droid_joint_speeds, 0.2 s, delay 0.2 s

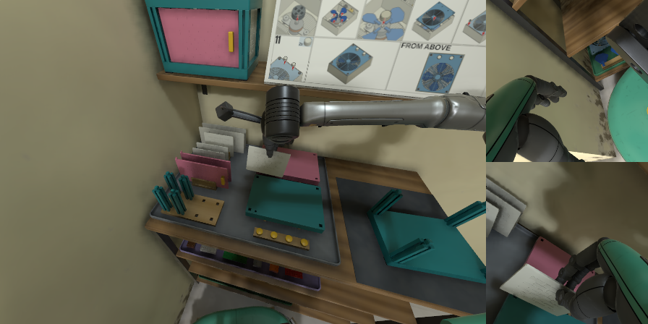R joints 110 45 -98 125 -127 95 -77, 491 -127 980, 12 -4 -99, 91 -39 13, 0, tips 15 39 124, 24 53 125, 6 54 125, -10 43 56, -22 42 50. L joints -49 8 -1 86 10 10 -9, 68 249 468, 4 6 -100, -99 10 -3, 96, tips 15 12 123, 21 -106 124, 4 -106 125, -13 -107 122, -28 -104 102. Torso joints 227. Base. Head -6 36. Camera 149 -9 1281, 71 -9 -70, -11 -99 2

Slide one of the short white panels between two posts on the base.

[0.58, -0.14, -0.11, 0.08, 0.77, 0.42, 0.71, 1.00, 0.000, 0.000, 0.000, 0.000, 0.000, 0.000, 0.000, 0.000, 0.000, 0.000, 0.000, 0.000, 0.000, 0.000, 0.000, 0.02, 0.00, -0.01, -0.04, 0.00, 0.01, 0.00, 0.00, 0.000, 0.000, 0.000, 0.000, 0.000, 0.000, 0.000, 0.000, 0.000, 0.000, 0.000, 0.000, 0.000, 0.000, 0.000, 0.008, 0.000, 0.000, 0.00, 0.00, 0.00]
